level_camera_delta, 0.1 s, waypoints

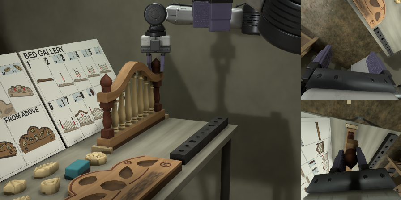R 17 235 1536, 0 100 0, 100 0 -6, 30. L 115 55 909, 0 100 0, -19 0 98, 94. Base. Camera 419, 0 22 98, 100 1 0

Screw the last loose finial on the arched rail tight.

R500500500500557500470 L500501499 B500500500
